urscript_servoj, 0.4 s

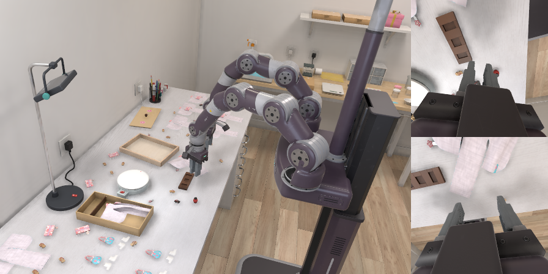R joints 4 44 26 85 0 25 -4, 479 -221 120, 0 0 -100, -1 -100 0, 66. L joints -27 51 30 64 0 35 -90, 480 -22 102, 0 0 -100, -89 45 0, 20. Torso joints 755. Base. Camera 186 1136 986, 19 -84 -51, -96 -26 7
servoj([0.0748, 0.7689, 0.4476, 1.4852, 0.0011, 0.4374, -0.0704]) # right
rq_move(77) # right
servoj([-0.4664, 0.8884, 0.5225, 1.1237, -0.0051, 0.6063, -1.5660]) # left
rq_move(201) # left
set_torso([0.755])
set_base([0.000, 0.000, 0.0000])

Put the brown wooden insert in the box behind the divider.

servoj([0.0567, 0.7707, 0.4521, 1.4840, 0.0062, 0.4178, -0.0564]) # right
servoj([-0.4529, 0.8891, 0.5240, 1.1240, -0.0035, 0.6020, -1.4725]) # left
